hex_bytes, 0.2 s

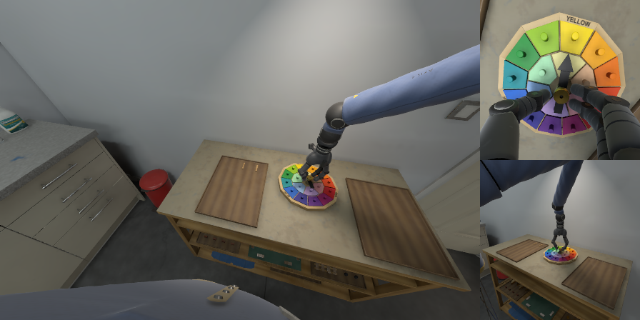R 353 634 519, 0 100 0, 99 1 16, 35, tips 0 -29 177, 15 28 177, -15 28 178. Base. Camera 711, 0 70 71, 100 0 0

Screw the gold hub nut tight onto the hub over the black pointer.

7FD7F78078017FF828B1F8007A77F480085280180085C801800800800
